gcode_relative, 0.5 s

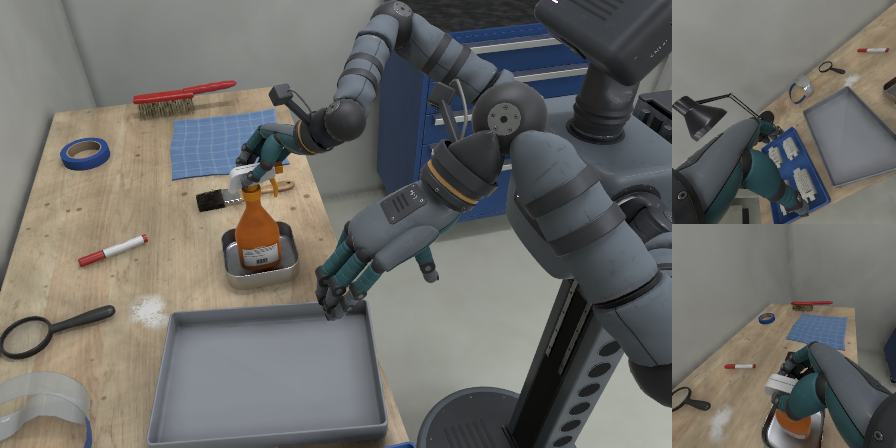R 557 -200 214, 68 8 -73, 11 -99 0, 18, tips 15 29 124, 21 62 125, 3 62 125, -13 60 122, -28 60 109. L 442 195 320, 0 0 -100, -100 0 0, 96, tips 15 12 123, 21 -106 124, 4 -106 125, -13 -107 122, -28 -104 102. Camera 579 579 754, -17 -74 -65, -97 24 -1

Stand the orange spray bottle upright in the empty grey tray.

T1 G91 G1 X-1.6 Y0.4 Z55.9 A0.0 B0.0 C0.0 S3.1
T1 M100 (thumb) 0.3 5.4 -3.0
T1 M100 (index) -0.4 -5.3 -2.4
T1 M100 (middle) 0.3 -3.6 -1.1
T1 M100 (ring) 0.4 -1.2 -0.5
T1 M100 (little) -0.1 -2.8 0.0
T2 G91 G1 X-0.7 Y0.3 Z0.2
